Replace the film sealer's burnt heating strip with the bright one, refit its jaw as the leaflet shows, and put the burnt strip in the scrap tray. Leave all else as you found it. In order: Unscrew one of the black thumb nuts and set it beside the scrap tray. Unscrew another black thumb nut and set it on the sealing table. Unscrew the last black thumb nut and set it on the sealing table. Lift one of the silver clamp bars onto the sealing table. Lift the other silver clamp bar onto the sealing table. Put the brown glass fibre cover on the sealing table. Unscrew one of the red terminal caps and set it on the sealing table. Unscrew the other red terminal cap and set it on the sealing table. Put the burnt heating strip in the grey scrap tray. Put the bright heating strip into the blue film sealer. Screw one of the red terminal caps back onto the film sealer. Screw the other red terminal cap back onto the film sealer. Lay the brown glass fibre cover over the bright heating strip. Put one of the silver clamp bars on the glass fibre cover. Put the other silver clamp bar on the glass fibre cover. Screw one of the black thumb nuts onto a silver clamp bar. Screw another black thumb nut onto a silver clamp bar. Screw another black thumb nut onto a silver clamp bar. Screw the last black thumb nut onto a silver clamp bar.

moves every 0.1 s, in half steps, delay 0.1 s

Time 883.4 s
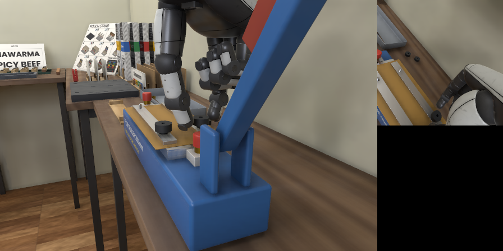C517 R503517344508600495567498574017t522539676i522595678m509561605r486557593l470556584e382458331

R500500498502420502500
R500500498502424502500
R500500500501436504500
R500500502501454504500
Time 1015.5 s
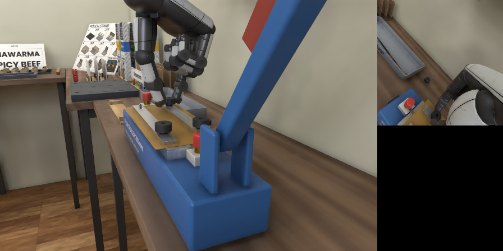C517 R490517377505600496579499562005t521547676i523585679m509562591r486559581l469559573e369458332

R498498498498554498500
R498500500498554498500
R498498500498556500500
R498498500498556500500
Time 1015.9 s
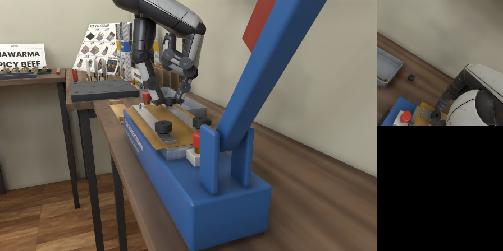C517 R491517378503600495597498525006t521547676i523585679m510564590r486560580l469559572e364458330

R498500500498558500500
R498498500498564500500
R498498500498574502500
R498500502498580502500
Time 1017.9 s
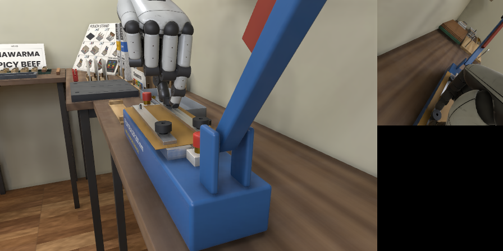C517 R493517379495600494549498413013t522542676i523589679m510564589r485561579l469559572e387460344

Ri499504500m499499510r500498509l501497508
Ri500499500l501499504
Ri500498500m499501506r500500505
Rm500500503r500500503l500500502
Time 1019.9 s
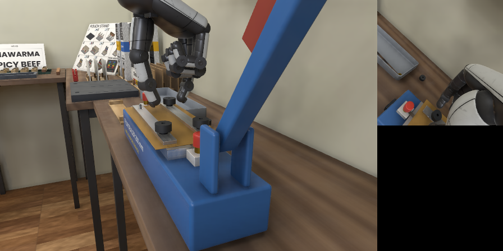C517 R490517377506600495580499559018t521539676i522595678m509561605r486557594l470556584e366458331

R500498498502442500500
R500498498502438502500
R500500500502432502500
R500500500502430502500
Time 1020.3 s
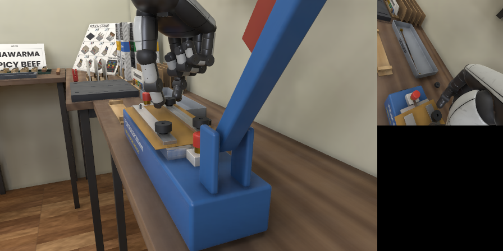C517 R490517376508600497546499589018t521539676i522595678m509561605r486557594l470556584e376458333

R500500498502436502500
R501500496502446502500
R500500498501468504500
hold
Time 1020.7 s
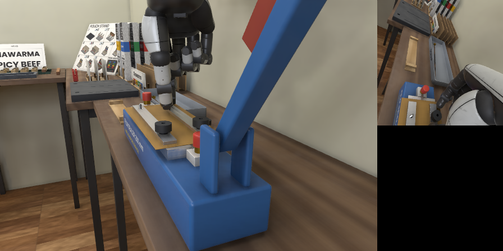C517 R490517375509600502504498600018t521539676i522595678m509561605r486557594l470556584e391460334

hold
hold
R498500500500500500500t500501500
Rt500504500i500497500
hold
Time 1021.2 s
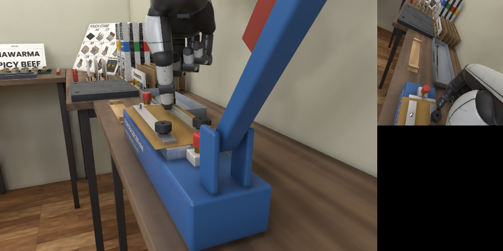C517 R491517375507600502502498600017t521539676i522595678m509561605r486557594l470556584e394460334

Rt500504500i500496500
Rt500503500i500496500
Rt500503500i500496500
Rt500503500i500496500
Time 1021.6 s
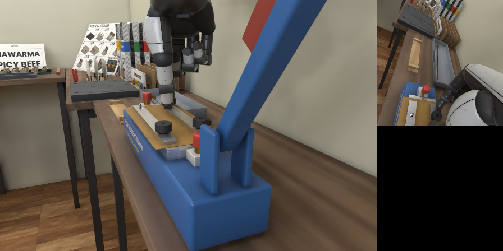C517 R490517375507600502502498600011t522544676i522591678m509561605r486557594l470556584e394460334

Rt499500500i500496500
Rt500498500i500496500
Ri500495500
Rt500503499i500497499
Rt500508499i500495498m500500497r500501497l500500498
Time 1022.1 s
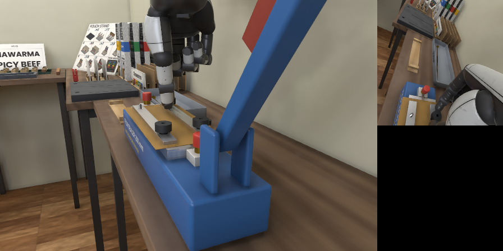C517 R490517375507600502502498600009t522544676i522586679m509562605r486557594l470556584e394460334

R500500498500502500500t500511498i501491497m500500495r500500496l500500496
R500498498500518500500t500506499i501494498r500500496l501501496
R500498498500540500500t500503499i501497499m500500495r500500496l501501496
R500498498498558500500m500500496r500501496l500501497
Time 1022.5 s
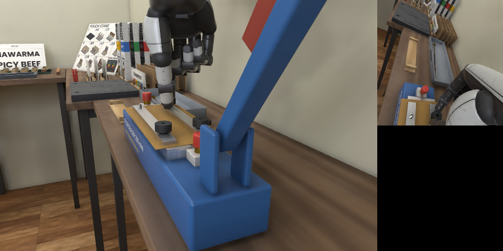C517 R490517375507600501511498599006t521546676i522586678m509562600r486557589l470557580e392460334

R498498498498568498500t501504499i500495499m500500496r500501496l500500497
R498498498501570496500t501506498i500494498m500500496r500501496l500501497
R498496498501564496500i501493498m500500496r500501496l500501497
R496498499499562496500t502507498i501492497m500500496r500501496l500501497
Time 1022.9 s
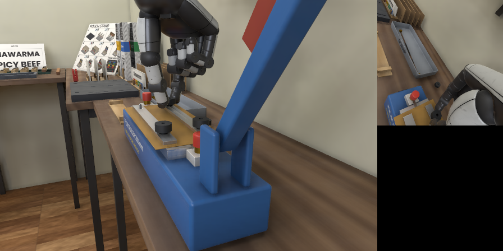C517 R490517376506600498557499582006t521547676i522585678m509562595r486558584l470558576e378458333

R496498499499560496500m500501496r500501497l500501497
R496496497498556498500i501492498m500501497r500502498
R498496498498554498500m500501498
R498496500498554498500r499502499
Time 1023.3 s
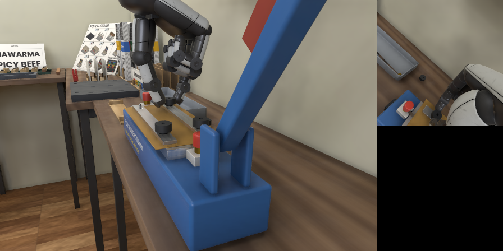C517 R490517377504600495586499550006t521548676i522586678m509563590r486560580l469559573e367458331

R498498500498554498500m500501499
R498498500498556500500
R498498500498556500500
R498498500498556500500
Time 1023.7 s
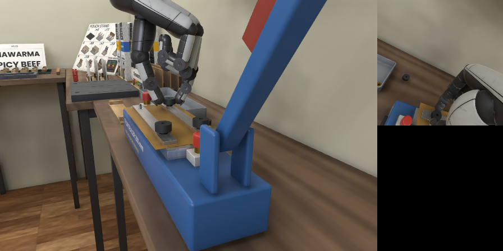C517 R491517378502600494599499511006t521548676i523586678m509564589r485561580l469559572e364458330

R498496502498562500500
R498496502496572499500
R498498502496580501500
R498498500498586502500i501491497
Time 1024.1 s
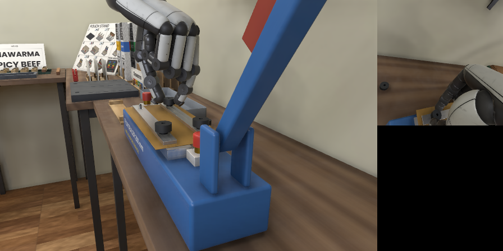C517 R491517378500600494593498462006t521548676i523586678m509564589r485561580l469559572e368458331

R500498500498588502500
R500498500497578504500
R500498500497558504500
R498498500497530504500
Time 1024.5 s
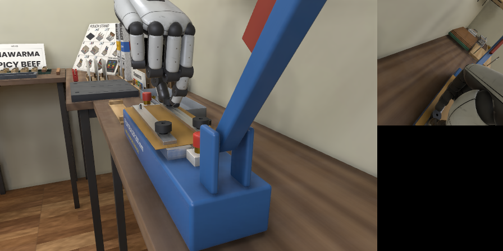C517 R493517378496600495556498417006t521547676i523585678m509564589r485561580l469559572e383459340

hold
hold
R498498500500500500500t501505499i500494498
Rt500502500i500498500
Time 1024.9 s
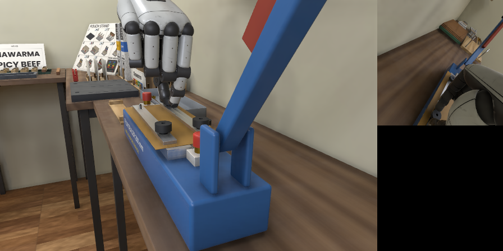C517 R493517378495600495549498413006t522547676i522585678m509564589r485561580l469559572e387460344

Rt500499500i500501500
Rt500499500i500501500
Rt500498500i500501500
Rt500497500i500502500
Rt500495500i500505500m500499502r500499502l500499502
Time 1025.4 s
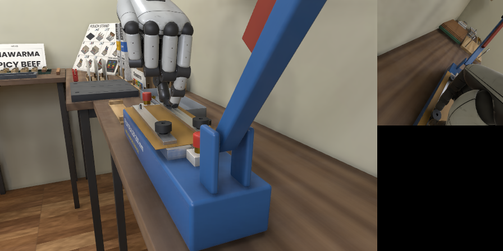C517 R493517378495600495549498413009t521546676i522588678m509564589r485561580l469559572e387460344

Rt500495500i499505500m500501505r500498506l500499504
Rm500500507r500499504l501498504
Rt500498501m500496508r500498509l501498507
Rm499498509l501498506
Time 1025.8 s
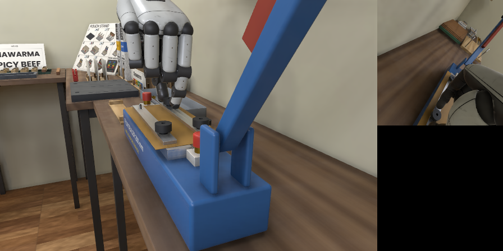C517 R493517378495600495549498413017t521540676i522594678m510564595r486559585l469557577e387460344

Rm499499507r500499506l500500504
R498498498500496500500m499501505r500500503l501500502
R498498498500480500500l501500502
R500498498500458500500m500501502
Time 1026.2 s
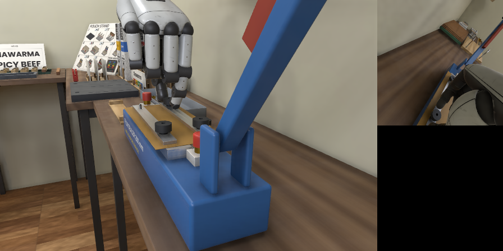C517 R493517378495600494551498414017t521539677i522594678m509561604r486557593l470556583e387460343

R500496498500430500500l500500502
R498496498502412500500m500500501
R496496499502410498500
R496496499503414496500
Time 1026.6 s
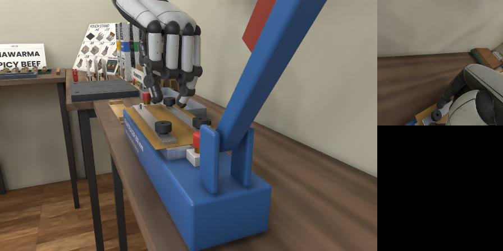C517 R492517379496600492588499453017t521539677i522594678m509562605r486558593l470556585e376458335

R498496500503422496500
R499496496505434497500
R501498496504442499500
R501498496502444498500
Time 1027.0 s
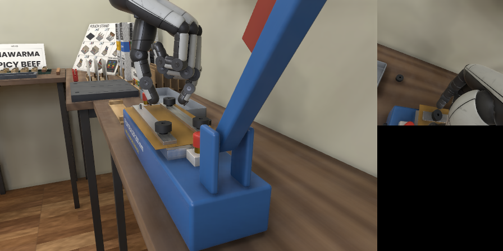C517 R490517378501600492600500506017t521539677i522594678m509562605r486558593l470556585e365458330

R500496498503446496500
R501496496502448498500
R501498496502446498500
R500498498504444499500
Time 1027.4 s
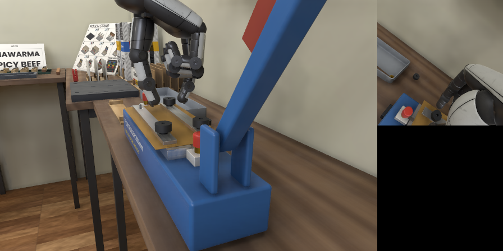C517 R490517377505600493589499545017t521539677i522594678m509562605r486558593l470556585e365458331

R500498498504444501500
R500500498502442500500
R500502498502442500500
R498500498502436502500
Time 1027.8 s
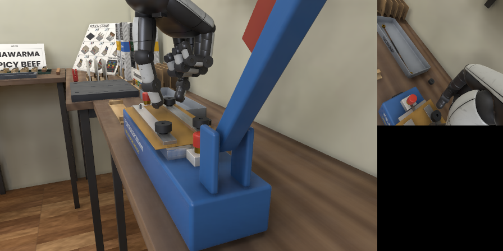C517 R490517376508600496562498578017t521539677i522594678m509562605r486558593l470556585e371458332

R498498500502430502500
R500498500502430502500
R502500498502440502500
R502500498499456504500
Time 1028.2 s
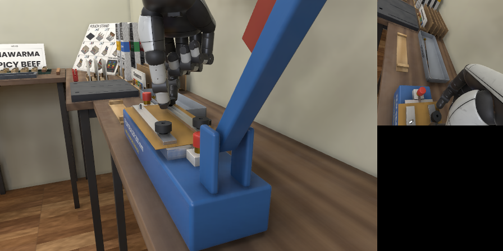C517 R490517375509600501517498599017t521539677i522594678m509562605r486558593l470556585e386459334

R500500498499476504500
hold
hold
hold
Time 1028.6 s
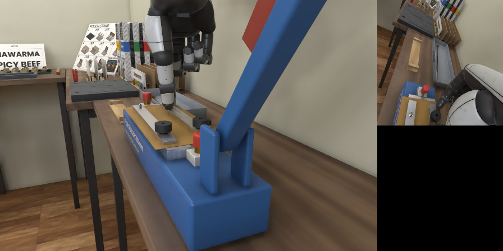C517 R491517375508600502502498600017t521539677i522594678m509562605r486558593l470556585e394460334

Rt500506500i500495500
hold
Rt500506500i500494500
Rt500506500i500494500
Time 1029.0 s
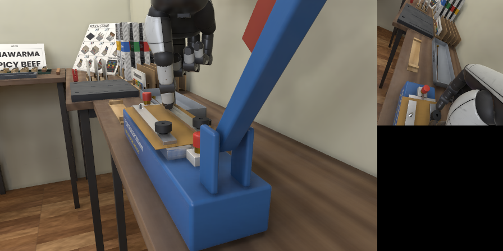C517 R491517375507600502502498600010t521545677i522590678m509562605r486558593l470556585e394461334

Rt500501500i500494500
Rt500502499i500498499
Rt501506498i501495498m500500499r500500499l501500498
Rt501511497i501492497m500499495r500500496l501500496
R498498500500508500500t501512497i502490497r500500496
